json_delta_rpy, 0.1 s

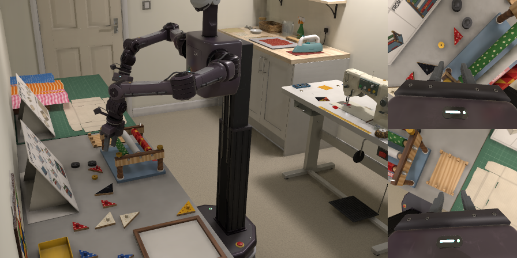R 418 -375 213, 37 21 -91, 50 -87 0, 42. L 585 109 160, 16 -20 -97, -77 -64 0, 42. Base. Camera 934 1789 997, -37 -83 -41, -91 40 1

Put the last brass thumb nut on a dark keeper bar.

{"left": {"position": {"x": 17.7, "y": -4.2, "z": -12.2}, "rotation": {"roll": 0.0, "pitch": 0.0, "yaw": 1.1}}}
